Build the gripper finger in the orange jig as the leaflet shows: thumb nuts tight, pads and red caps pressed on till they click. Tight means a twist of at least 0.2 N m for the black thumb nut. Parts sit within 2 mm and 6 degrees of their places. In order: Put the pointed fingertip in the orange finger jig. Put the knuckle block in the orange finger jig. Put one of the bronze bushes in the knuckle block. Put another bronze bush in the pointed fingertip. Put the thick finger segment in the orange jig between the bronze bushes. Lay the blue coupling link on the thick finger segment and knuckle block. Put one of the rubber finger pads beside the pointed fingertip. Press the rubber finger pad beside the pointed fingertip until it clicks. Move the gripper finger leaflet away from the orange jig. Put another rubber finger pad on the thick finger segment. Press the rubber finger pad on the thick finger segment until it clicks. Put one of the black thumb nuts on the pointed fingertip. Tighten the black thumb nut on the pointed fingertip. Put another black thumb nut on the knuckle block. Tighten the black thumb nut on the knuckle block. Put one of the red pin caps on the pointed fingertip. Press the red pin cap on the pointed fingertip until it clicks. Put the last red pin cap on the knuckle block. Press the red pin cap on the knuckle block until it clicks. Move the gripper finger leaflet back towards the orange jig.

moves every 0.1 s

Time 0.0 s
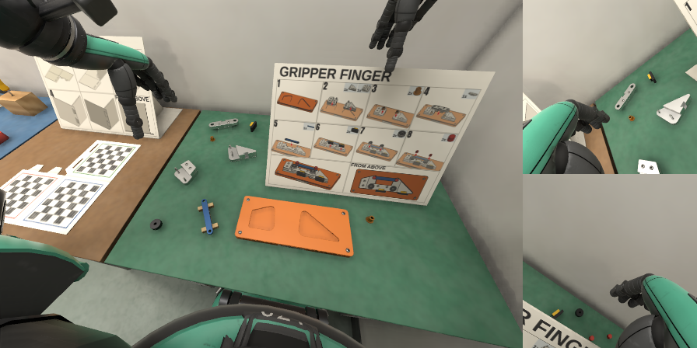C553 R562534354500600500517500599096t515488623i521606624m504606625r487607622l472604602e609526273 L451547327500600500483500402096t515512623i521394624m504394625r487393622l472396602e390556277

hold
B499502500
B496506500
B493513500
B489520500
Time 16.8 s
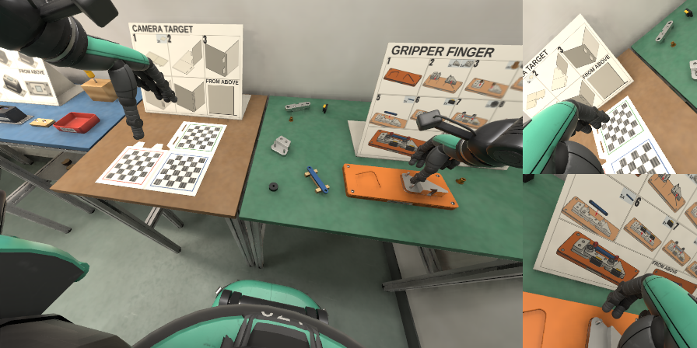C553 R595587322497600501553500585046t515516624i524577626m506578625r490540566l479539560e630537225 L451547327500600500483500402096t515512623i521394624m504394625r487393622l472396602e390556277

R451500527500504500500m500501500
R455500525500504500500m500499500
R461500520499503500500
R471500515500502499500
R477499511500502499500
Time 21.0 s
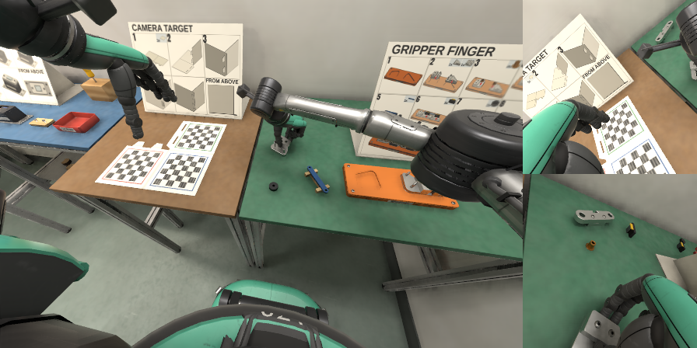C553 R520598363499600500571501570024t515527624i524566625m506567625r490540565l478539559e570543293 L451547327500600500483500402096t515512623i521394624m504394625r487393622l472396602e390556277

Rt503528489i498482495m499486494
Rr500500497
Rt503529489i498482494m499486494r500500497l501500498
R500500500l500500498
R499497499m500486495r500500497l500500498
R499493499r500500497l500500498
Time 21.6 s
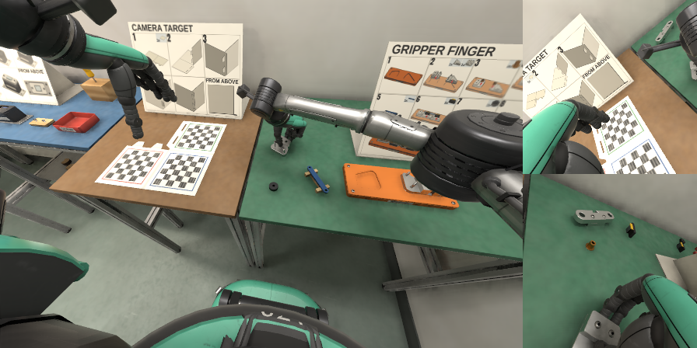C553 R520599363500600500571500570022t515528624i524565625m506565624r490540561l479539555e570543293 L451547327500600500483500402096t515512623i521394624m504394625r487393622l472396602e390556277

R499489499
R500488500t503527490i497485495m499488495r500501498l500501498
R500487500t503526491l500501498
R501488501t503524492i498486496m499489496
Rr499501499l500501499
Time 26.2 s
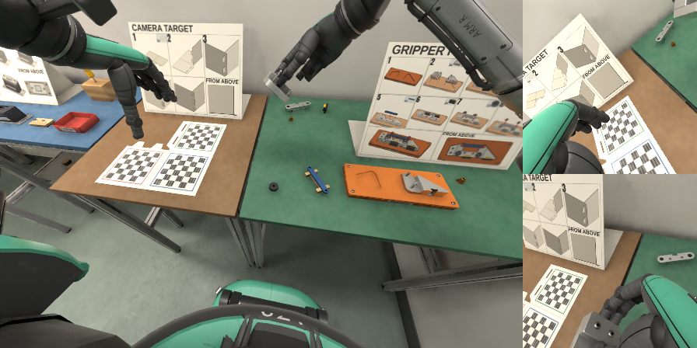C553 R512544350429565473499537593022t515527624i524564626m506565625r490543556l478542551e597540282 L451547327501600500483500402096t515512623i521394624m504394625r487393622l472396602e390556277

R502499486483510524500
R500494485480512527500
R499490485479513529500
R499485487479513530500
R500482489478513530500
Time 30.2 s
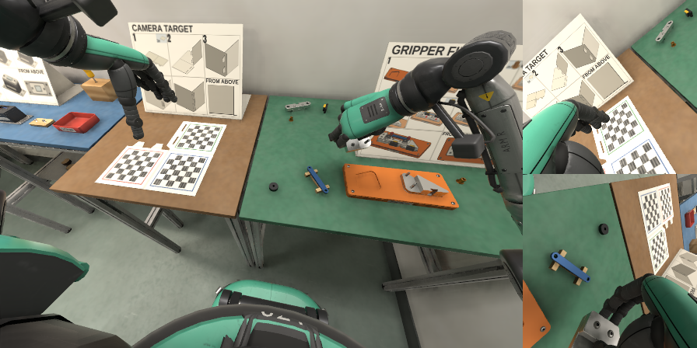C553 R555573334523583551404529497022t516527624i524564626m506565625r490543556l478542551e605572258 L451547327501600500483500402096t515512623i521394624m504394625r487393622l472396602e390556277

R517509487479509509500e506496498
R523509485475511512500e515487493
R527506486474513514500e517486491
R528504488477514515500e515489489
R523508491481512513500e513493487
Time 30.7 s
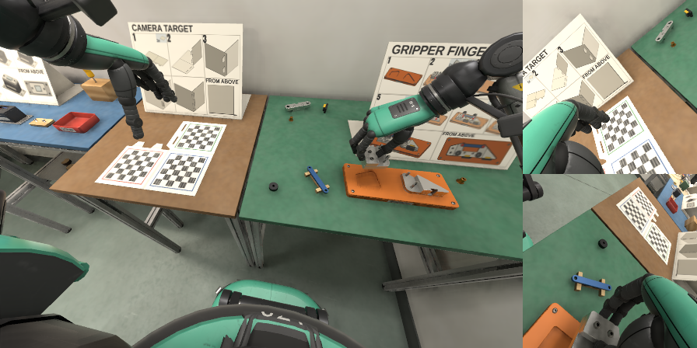C553 R567577325507599507401506511022t516527624i524564626m506565625r490543556l478542551e611568255 L451547327501600500483500402096t515512623i521394624m504394625r487393622l472396602e390556277

R519512494487509510500e511495487
R511517497492506506500
R504522498
R499525499
R499524500
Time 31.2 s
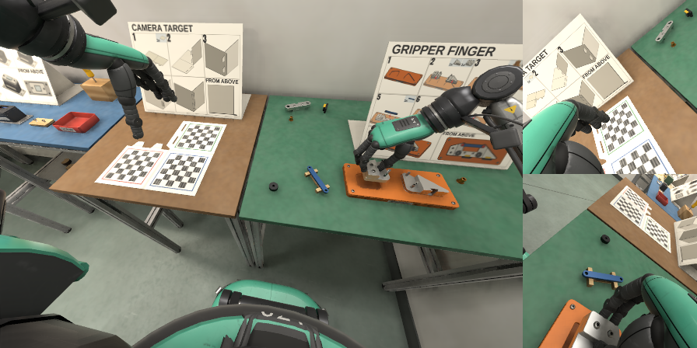C553 R570588324500600497401500517022t516527624i524564626m506565625r490543556l478542551e614568250 L451547327501600500483500402096t515512623i521394624m504394625r487393622l472396602e390556277

R500516500
hold
hold
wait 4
R499499500
hold
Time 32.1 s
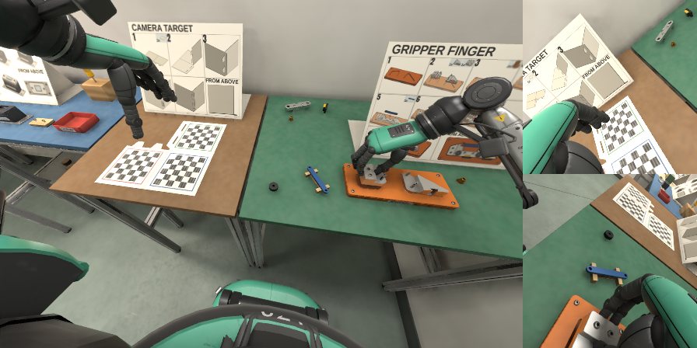C553 R570590324500600497401500517022t516527624i524564626m506565625r490543556l478542551e613569248 L451547327500600500483500402096t515512623i521394624m504394625r487393622l472396602e390556277

hold
R500499500
hold
R500500500
R500502500
R500504500500499500500
R500505500
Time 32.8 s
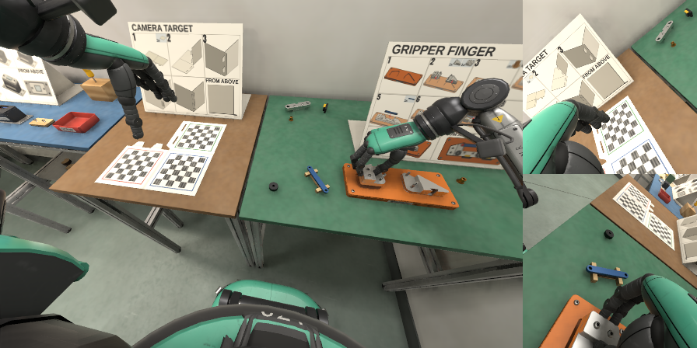C553 R570591324500600497401500517022t516527624i524564626m506565625r490543556l478542551e613569248 L451547327500600500483500402096t515512623i521394624m504394625r487393622l472396602e390556277

R500505500
R500506500
R500506500
R500504500
R500503499
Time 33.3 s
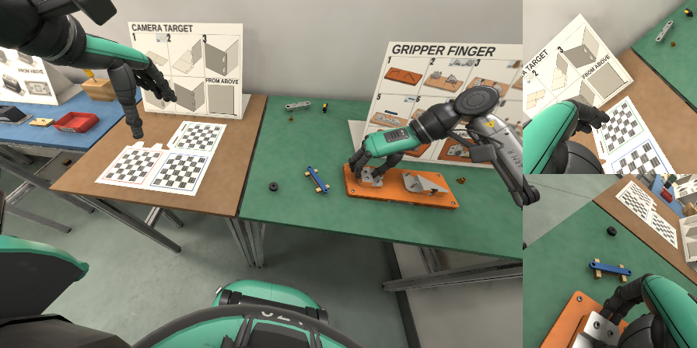C553 R570594324500600497401500516022t516527624i524564626m506565625r490543556l478542551e613570248 L451547327500600500483500402096t515512623i521394624m504394625r487393622l472396602e390556277

R500503499
R500504499
hold
R500501500
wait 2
Rt501515496i499492498m499494498
Rt500503500i500499500m500499500
Rt500499500i500501500m500501500
Rt500499500i500502500m500502500
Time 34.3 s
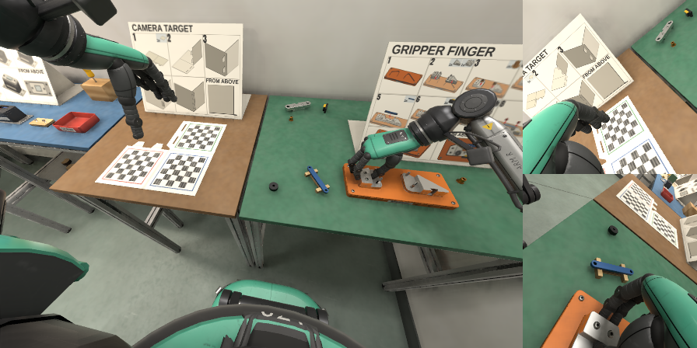C553 R570595324500600498401500516024t515526624i524565626m506565625r490543556l478542551e613571248 L451547327501600500483500402096t515512623i521394624m504394625r487393622l472396602e390556277

Rt500499500i500502500m500502500
R500501500t500498500i500502500m500502500
Rt500494500i500507500m500506500r500498502l500499502
Rt500493500m500505500r500499504l500499503
Rt500493500r500497505l501498506
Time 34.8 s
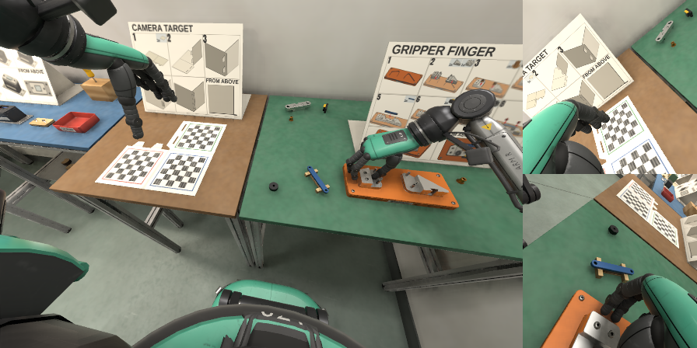C553 R570596324500600497401501516037t515521624i524573626m506572625r490541559l478541553e613571248 L451547327501600500483500402096t515512623i521394624m504394625r487393622l472396602e390556277

Ri499501499r500499506l501499503
R501499500r500500504
R500494500r500501503l500500502
R500489500t499499500r500500502
R499486500t500502500r500500502
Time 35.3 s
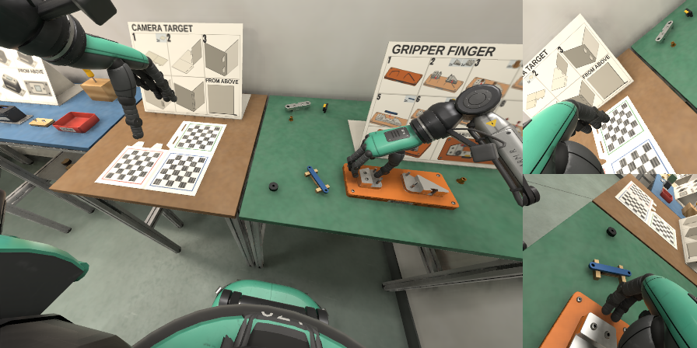C553 R570593324500600498401500516040t515517624i523573625m506573625r490541565l478540557e613570248 L451547327500600500483500402096t515512623i521394624m504394625r487393622l472396602e390556277

R500487499t500503500l500500502
R500487500r500500501
R500489500
R500493500l501499501
hold
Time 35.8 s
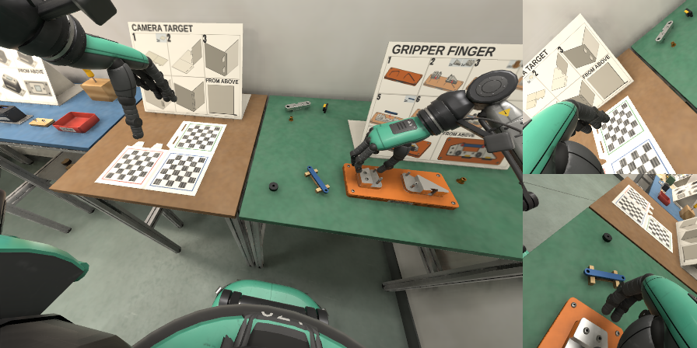C553 R570588324500600498401500516038t515520624i523573625m506573625r490541566l478540559e614568249 L451547327500600500483500402096t515512623i521394624m504394625r487393622l472396602e390556277

hold
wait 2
Re509487498
R499500500e516475496
Re518469495
Re515471496
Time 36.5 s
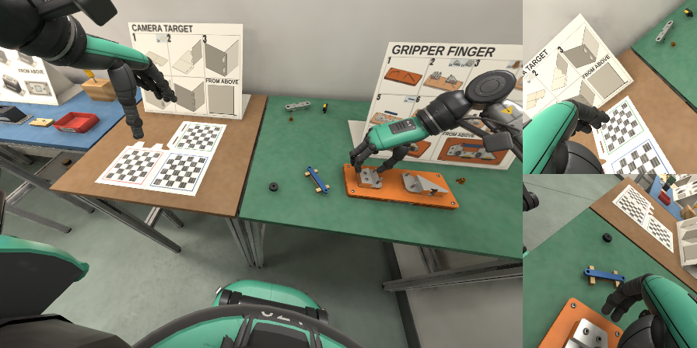C553 R570588324500600497401501516038t515520624i523573625m506573625r490540566l479539560e618561248 L451547327500600500483500402096t515512623i521394624m504394625r487393622l472396602e390556277

Re513473497
Re511474497
Re509475498
Re508474498
Re506477499
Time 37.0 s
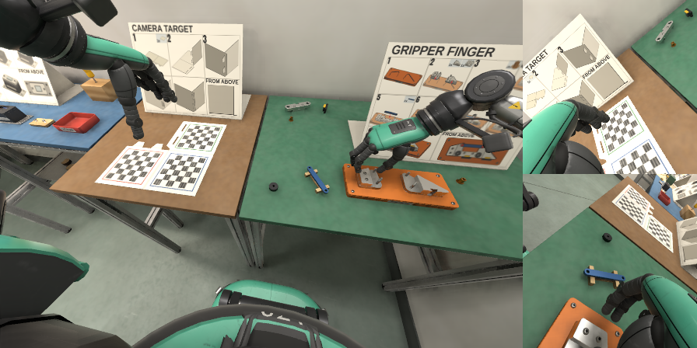C553 R570588324500600497401501516038t515520624i523573625m506573625r490540566l479539560e624548247 L451547327500600500483500402096t515512623i521394624m504394625r487393622l472396602e390556277

Re505479499
Re504479499
hold
R501499500
hold
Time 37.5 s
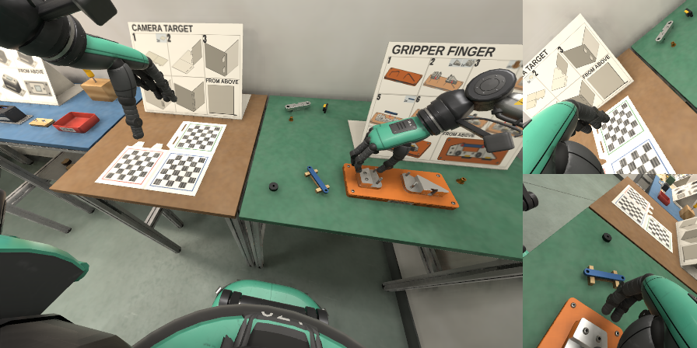C553 R570588324500600497401501516038t515520624i523573625m506573625r490540566l479539560e625540247 L451547327500600500483500402096t515512623i521394624m504394625r487393622l472396602e390556277

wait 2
Ri501501501
Rt499495501i499507502m499493497
Rt499483502i496519502m499479482
Rt500474500i494525499m499474466
Rt501476498i495521497m500481459
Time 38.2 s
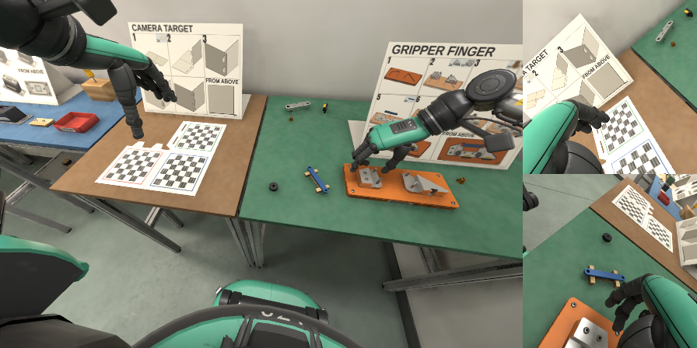C553 R570588324500600497401500516052t514505626i520592627m505552606r490540566l479539560e625540247 L451547327500600500483500402096t515512623i521394624m504394625r487393622l472396602e390556277

Rt501483497i497514497m501492473
Ri497507498m501497487
Rm501499494
Rm500500495
R503499500t499504501i499497501
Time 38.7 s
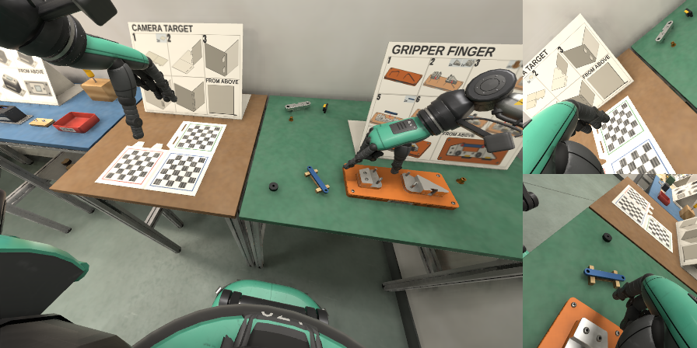C553 R570588324500600497401500516071t515488623i516604624m506543577r490540566l479539560e625540247 L451547327500600500483500402096t515512623i521394624m504394625r487393622l472396602e390556277

R511497499t500506502i500494502
R520495499t500505501i500499500
R528497500501500500500t500506500i500496500
R534499501t500509500i500494500
R536499501t500512500i500493499
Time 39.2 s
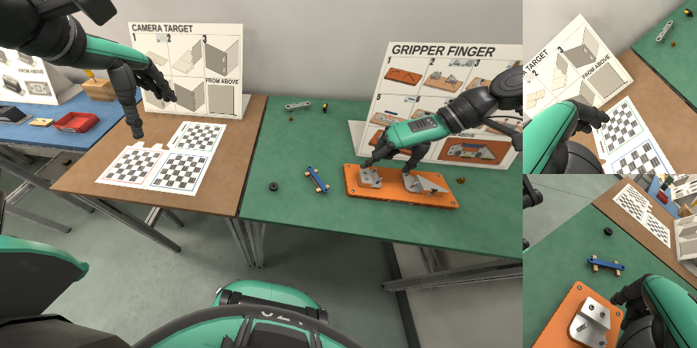C553 R581587324500600498401500516056t515497624i515593627m506544574r490540566l479539560e626539244 L451547327501600500483500402096t515512623i521394624m504394625r487393622l472396602e390556277

R536499500t500512500
R534500499t500512500
R530500499t500511500i500495499
R524500500t500509500i500489500e501495498
R522500500i500488500
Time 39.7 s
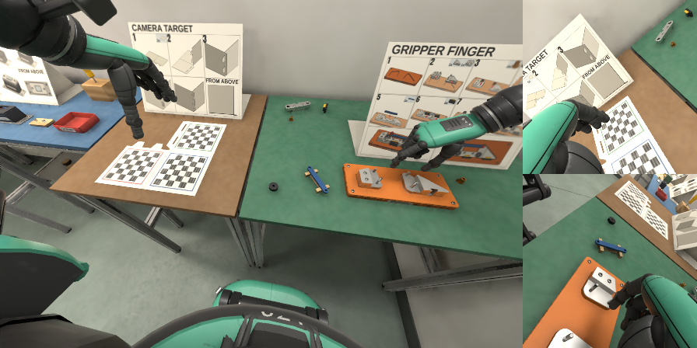C553 R596587324500600498401500516036t515514625i515587625m506543574r490540566l479539560e627538242 L451547327501600500483500402096t515512623i521394624m504394625r487393622l472396602e390556277

R527500500t500507500i500488500
R533501500501500500500t500505500i500488500
R535501500t500507500i500495500
R532501500t500503500i500495500
R525500500500500499500t500504500i500497500
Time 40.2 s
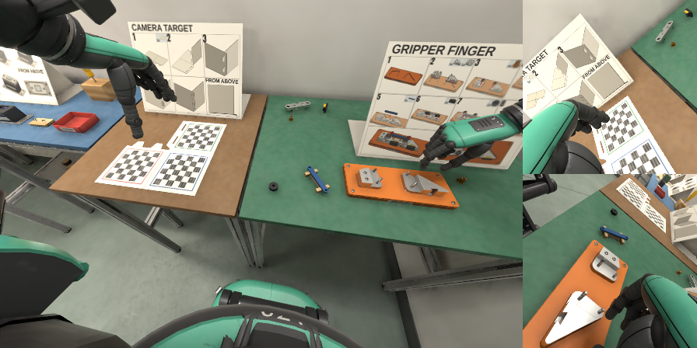C553 R612587324499600499401499516019t515523625i515571626m506543574r490540566l479539560e627538242 L451547327500600500483500402096t515512623i521394624m504394625r487393622l472396602e390556277

R522499500t500504499i500494499
R527498499t501513497i501487497m500500497r500500498l500500498
R537499499t500501500i500499500m500501500r500500501l500500499
R547499500t500505499i500496499m500500499r500500499
R548503501501500500500t499495501i499506501m500500502r500500501l500500501
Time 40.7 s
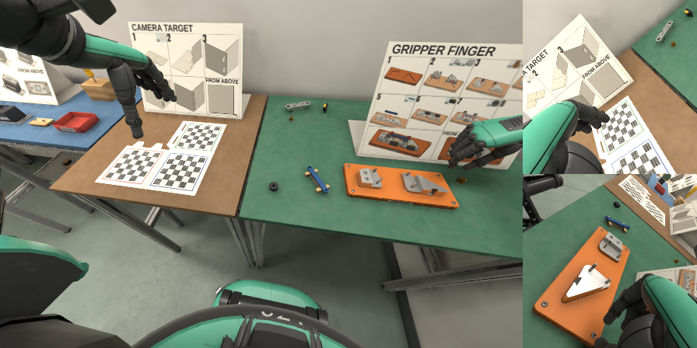C553 R629587324500600499401500516008t515530624i516563625m506544573r490540566l479539559e625538247 L451547327501600500483500402096t515512623i521394624m504394625r487393622l472396602e390556277

R540512500i499504501
R527520500
R513523500
R504520500
R501512500
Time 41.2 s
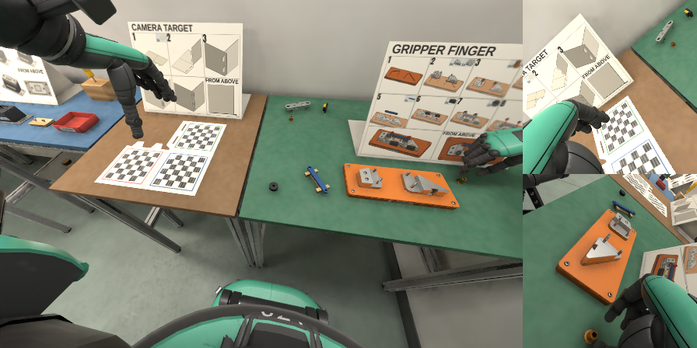C553 R641595324499600500401499516013t515527624i515567626m506544574r490540566l479539559e621540256 L451547327500600500483500402096t515512623i521394624m504394625r487393622l472396602e390556277

hold
hold
R499504499
R499510498
R499512498
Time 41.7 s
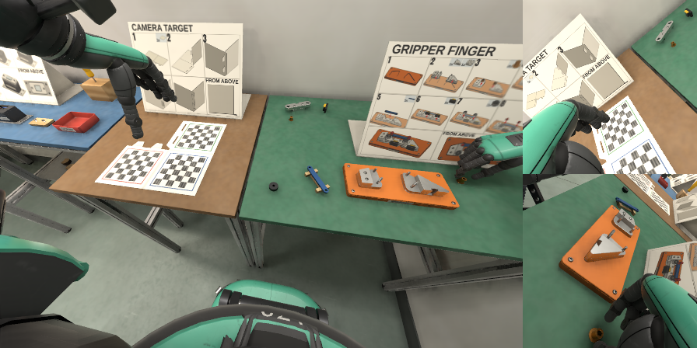C553 R641598323500600500401500516013t515527624i515567626m506544574r490540566l479539559e621541255 L451547327501600500483500402096t515512623i521394624m504394625r487393622l472396602e390556277

R500511499
R500506500
hold
hold
Rt500502501i500497500
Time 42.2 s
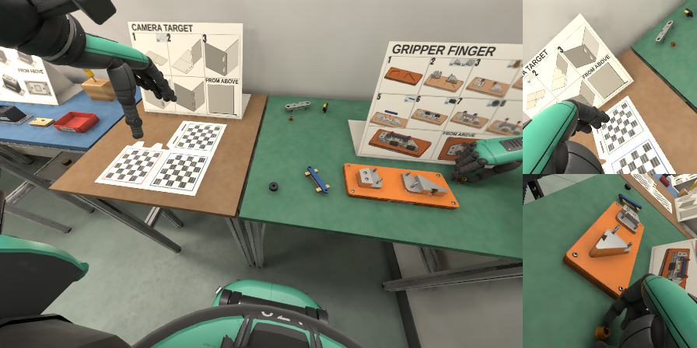C553 R641601323500600500401500516013t515527624i515567626m506544574r490540566l479539559e621542256 L451547327501600500483500402096t515512623i521394624m504394625r487393622l472396602e390556277

Rt500504501i500494500
Rt500505500
Rt500506500i500494500
Rt500502499i500498499
Rt501506498i501494498m500500498r500500499l500500499
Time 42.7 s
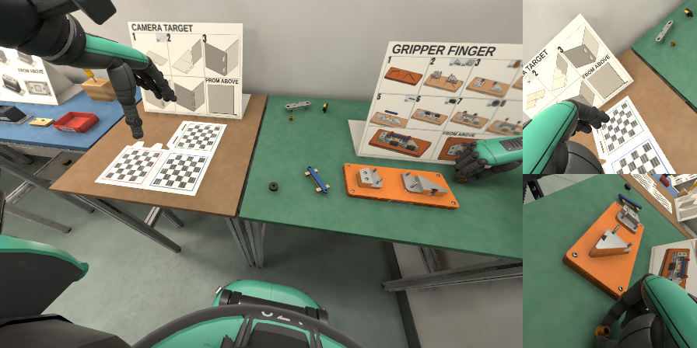C553 R641601323500600500401500516003t515533624i516560625m506544574r490540566l479539559e621542256 L451547327500600500483500402096t515512623i521394624m504394625r487393622l472396602e390556277

Rt501506498i501493498m500500497r500500497l501500497
Rm500500497
Rm500500497r500500497
Rt500505499m500500497r500500497l500500498
Rm500500497
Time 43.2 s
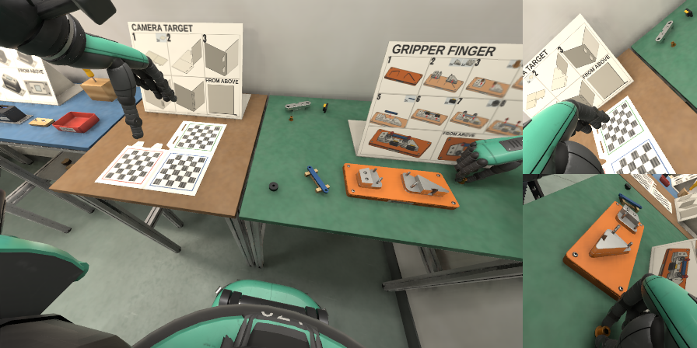C553 R641601323500600500401500516001t515534624i516557625m506544570r490540561l479539556e621542256 L451547327500600500483500402096t515512623i521394624m504394625r487393622l472396602e390556277

R499496500m500500497r500501498l500501498
R499492500
R500488499
R500488499i501496499m500500499r499501499l500501499
R500488499
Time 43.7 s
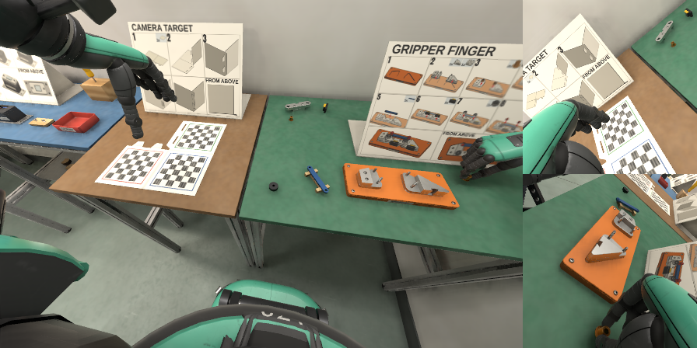C553 R641597323500600500401500516001t515534624i516558625m506544567r490541560l479541554e622541254 L451547327500600500483500402096t515512623i521394624m504394625r487393622l472396602e390556277

R500490500
R501493500
hold
hold
hold
R499490500500499500500
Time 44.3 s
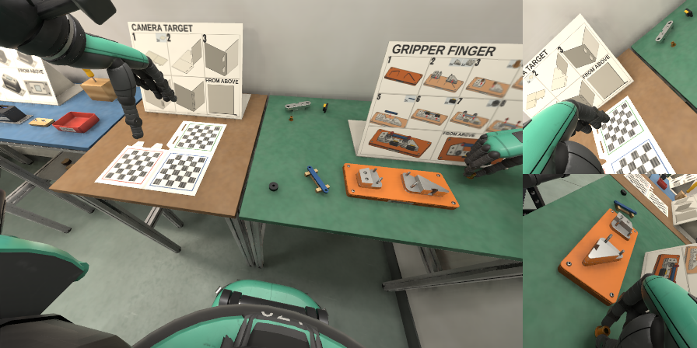C553 R641595323500600500401500516001t515535624i516558625m506544567r490542559l478541553e622540254 L451547327500600500483500402096t515512623i521394624m504394625r487393622l472396602e390556277

R496481500500498500500
R484478500500492500500
R472484498500486500500
R461490497500481500500
R458495497499480500500
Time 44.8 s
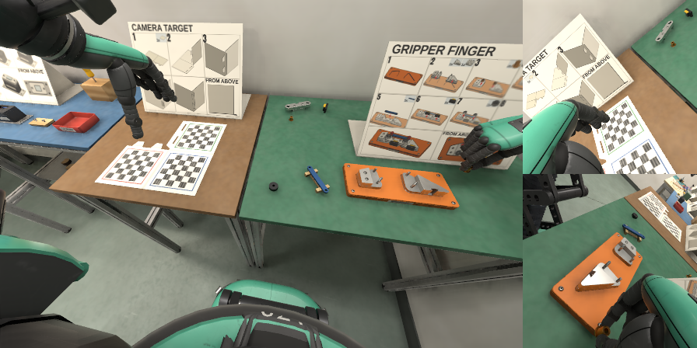C553 R631587323500600500400500499001t515535624i516558625m506544567r490542559l478541553e624538251 L451547327500600500483500402096t515512623i521394624m504394625r487393622l472396602e390556277

R461497498499482501500
R468498498499486501500t502504499
R477499498500490501500
R482499498500491500500
R481498497500490501500
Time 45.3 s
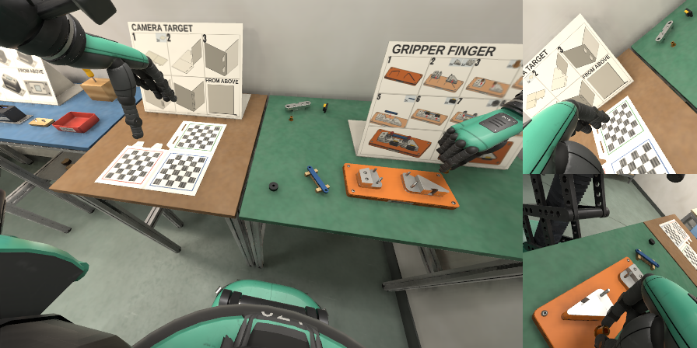C553 R615586321501600500404500474001t516534624i516558625m506544567r490542559l478541553e623538251 L451547327500600500483500402096t515512623i521394624m504394625r487393622l472396602e390556277

R475498496500488501500e499498503
R471498496499487501500e498497504
R471497497499486500500
R476498498500488500500
R481499499500491500500
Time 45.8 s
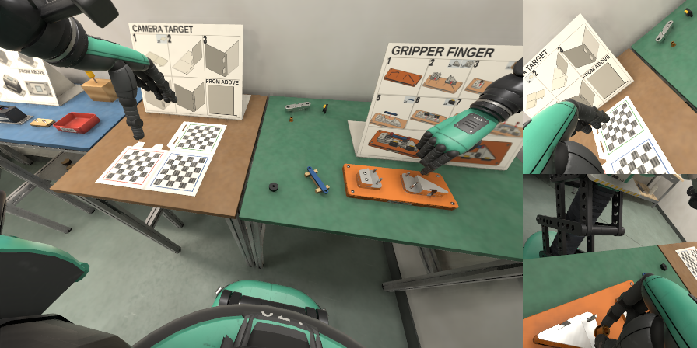C553 R603585320500600499411500455001t516534624i516558625m506544567r490542559l478541553e623538254 L451547328500600500483500402096t515512623i521394624m504394625r487393622l472396602e390556277

R481499500500491500500
R477498499500489500500
R469498498500485500500
R462498497499482501500
R460498497499482501500
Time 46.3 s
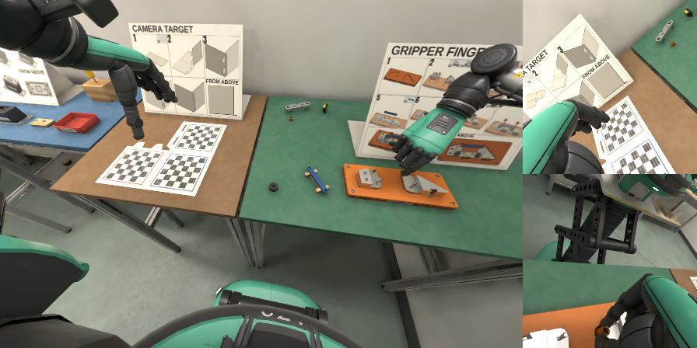C553 R588585319500600499425499433001t516534624i516558625m506544567r490542559l478541553e620539258 L451547327500600500483500402096t515512623i521394624m504394625r487393622l472396602e390556277

R464499497500483500500
R474504498500488500500
R484510498500493500500
R493509499
R498504500500499500500
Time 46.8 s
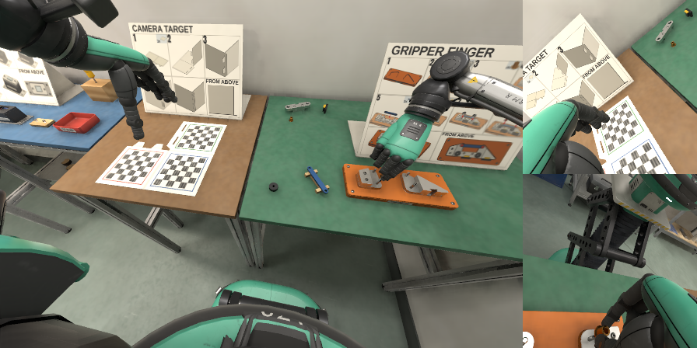C553 R578588318501600499436500423001t516534624i516558625m506544567r490542559l478541553e617541263 L451547327500600500483500402096t515512623i521394624m504394625r487393622l472396602e390556277

hold
Rt499505499
hold
R500500500500500501500
R500502501
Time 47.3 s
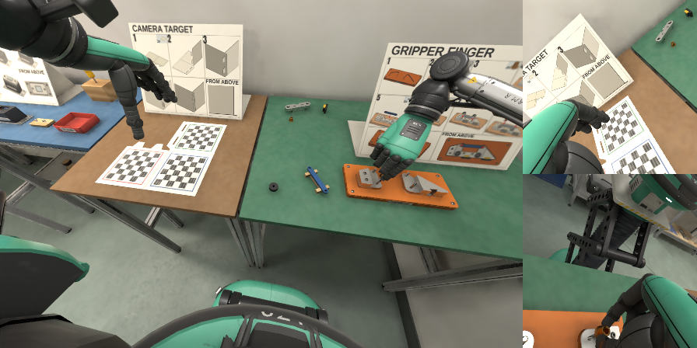C553 R578588318500600499437499423001t515535624i516558625m506544567r490542559l478541553e616541263 L451547327500600500483500402096t515512623i521394624m504394625r487393622l472396602e390556277

R499504501499500501500
R499504501
R500503500
R500503500t502505499
R500503500
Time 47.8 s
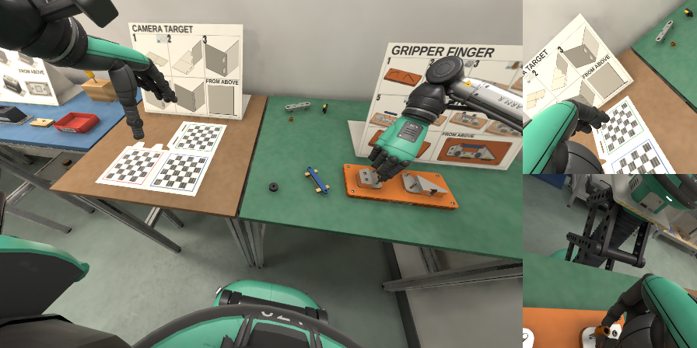C553 R578590319499600498437498423001t515535624i516558625m506544567r490542559l478541553e616542264 L451547327500600500483500402096t515512623i521394624m504394625r487393622l472396602e390556277

R500503500
R500503500
R500503499
R500502499
hold
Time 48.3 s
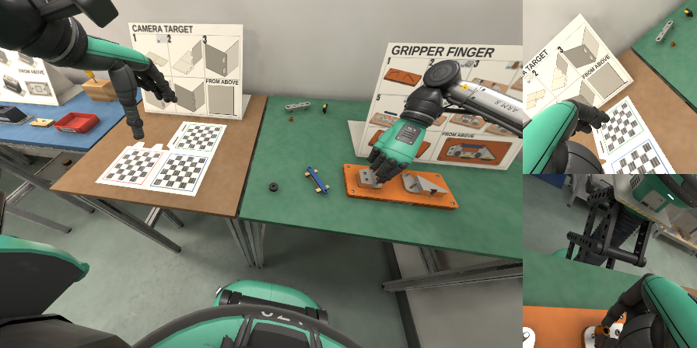C553 R578591319499600498437498423001t516535624i516558625m506544567r490542559l478541553e616542264 L451547327500600500483500402096t515512623i521394624m504394625r487393622l472396602e390556277

hold
hold
R500502500
R500505500
R500508500
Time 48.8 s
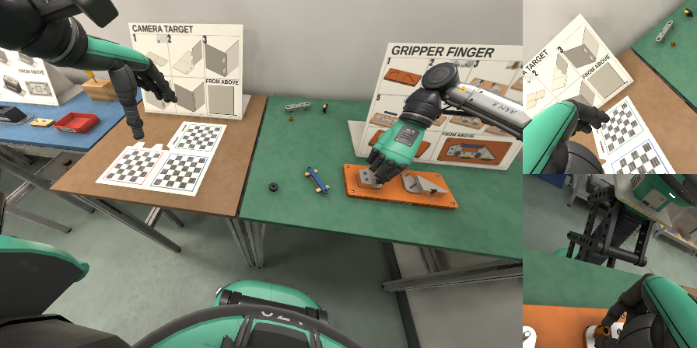C553 R578592319499600498437498423001t516535624i516558625m506544567r490542559l478541553e616542264 L451547327500600500483500402096t515512623i521394624m504394625r487393622l472396602e390556277

R500507500
R500507500
R500506500t500503499i500496499
R500504499t500501500i500499500
Rt500499500i500501500
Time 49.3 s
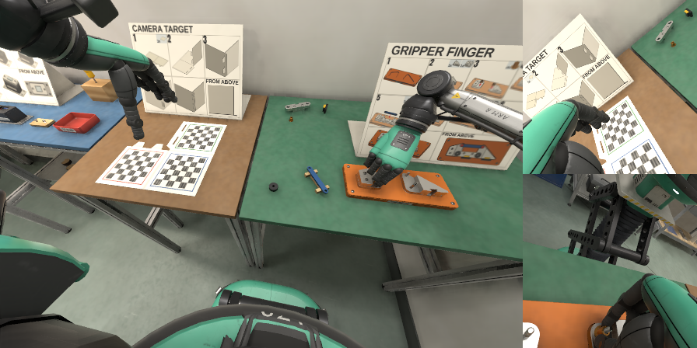C553 R578595319499600498437498423002t516534625i516558626m506544567r490542559l478541553e615544264 L451547327500600500483500402096t515512623i521394624m504394625r487393622l472396602e390556277

Rt500499500i500501500
Rt500498500i500502500
Rt500498500i500503500
Rt500498500
Ri499502500m500500502r500500502l500499502
Ri499502500m500498504r500499505l501498503
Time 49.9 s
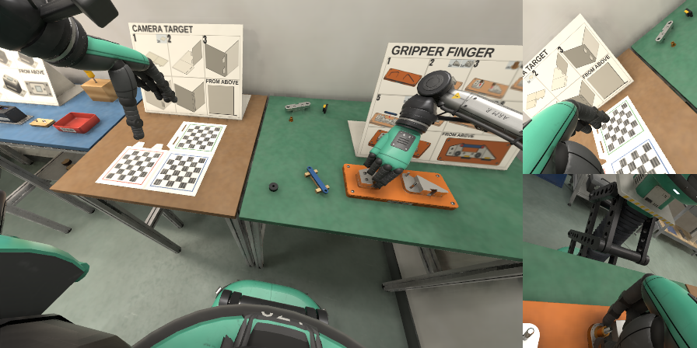C553 R578595319499600498437498423007t516531625i516562625m506544568r490541561l478540555e616544264 L451547327500600500483500402096t515512623i521394624m504394625r487393622l472396602e390556277

Rm500499504
R500499500m500499504r500499503l501499503
R500493500r500500502
R500486501m500500502r500500502l500500502
R500483501m500501502
